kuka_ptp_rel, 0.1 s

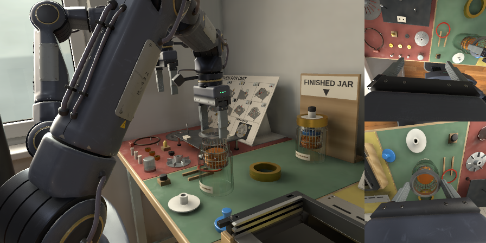R joints -32 39 8 78 -21 77 46, 455 37 175, 0 0 -100, 0 100 0, 82. L joints -8 9 1 85 -20 90 10, 420 257 275, 0 0 -100, 0 -100 0, 110. Torso joints 455. Camera 104 -551 368, 40 89 -23, 90 -42 -9

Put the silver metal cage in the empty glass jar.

R: PTP_REL {A1 0.16, A2 0.32, A3 -0.15, A4 0.87, A5 -0.14, A6 -1.20, A7 0.17}
R: GRIP(76.4)
